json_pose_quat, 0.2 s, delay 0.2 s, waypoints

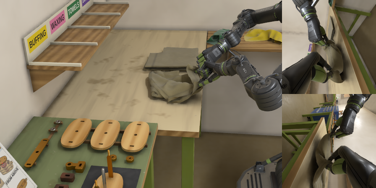R 480 -60 85, 76 -2 -65, 17 97 17, 0, tips 15 43 125, 16 58 126, 7 45 63, -11 43 56, -22 42 51. L 463 88 90, 73 10 -68, -30 94 -18, 0, tips 14 -36 125, 17 -52 126, 6 -45 63, -10 -43 55, -22 -42 51. Base. Camera 420 1668 855, 17 -87 -46, -98 -17 -4
{"right": {"position": [0.480, -0.060, 0.085], "rotation": [0.414, 0.114, 0.902, 0.042], "gripper": 0.000, "thumb": [0.015, 0.043, 0.125], "index": [0.016, 0.058, 0.126], "middle": [0.007, 0.045, 0.063], "ring": [-0.011, 0.043, 0.056], "little": [-0.022, 0.042, 0.051]}, "left": {"position": [0.463, 0.088, 0.090], "rotation": [0.399, -0.175, 0.900, -0.020], "gripper": 0.000, "thumb": [0.014, -0.036, 0.125], "index": [0.017, -0.052, 0.126], "middle": [0.006, -0.045, 0.063], "ring": [-0.010, -0.043, 0.055], "little": [-0.022, -0.042, 0.051]}, "base": [0.000, 0.000, 0.000]}

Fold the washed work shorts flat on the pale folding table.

{"right": {"position": [0.443, -0.061, 0.045], "rotation": [0.415, 0.113, 0.902, 0.042], "thumb": [0.016, 0.055, 0.120], "index": [0.018, 0.044, 0.122], "middle": [0.007, 0.044, 0.064], "ring": [-0.010, 0.043, 0.056], "little": [-0.021, 0.041, 0.052]}, "left": {"position": [0.427, 0.087, 0.048], "rotation": [0.410, -0.176, 0.895, -0.016], "thumb": [0.016, -0.051, 0.120], "index": [0.018, -0.039, 0.121], "middle": [0.006, -0.045, 0.062], "little": [-0.022, -0.041, 0.051]}}
